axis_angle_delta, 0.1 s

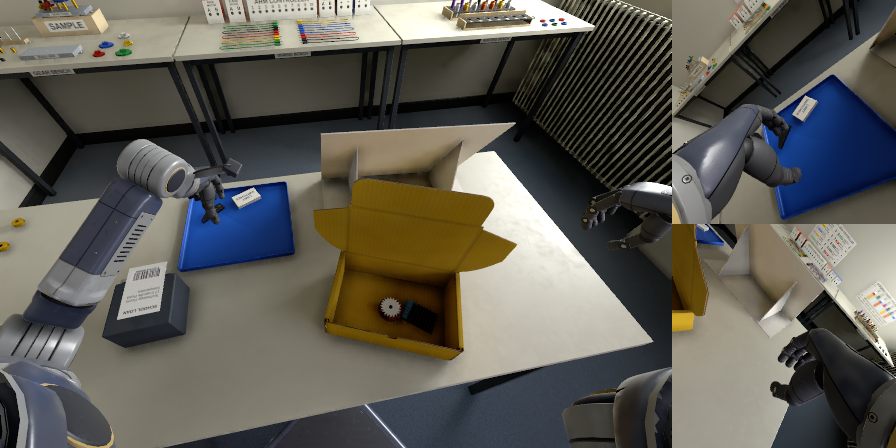R 410 -477 1051, 8 4 -100, 90 42 9, 32, tips 15 23 124, 21 70 125, 4 70 125, -12 71 122, -27 73 109. L 542 275 975, 0 0 -100, -98 -21 0, 60, tips 15 -9 125, 24 -84 126, 7 -84 126, -10 -40 66, -22 -39 60. Base. Head 0 52. Camera 108 -1 1460, 62 0 -79, 0 -100 0

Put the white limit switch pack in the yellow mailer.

right position: 0.0 0.0 0.0; gripper: 3.1; thumb: 0.0 0.0 0.0; middle: 0.0 0.0 0.0; ring: 0.0 -0.1 0.0; little: 0.0 -0.1 0.0
left position: 4.4 2.5 -0.9; rotation: 0.04 -0.05 1.00 8.0; thumb: 0.0 0.0 0.0; middle: 0.0 0.0 0.0; ring: 0.0 0.0 0.0; little: 0.0 0.0 0.0
base: 0.0 0.0 0.0
head: 0.1 -0.2
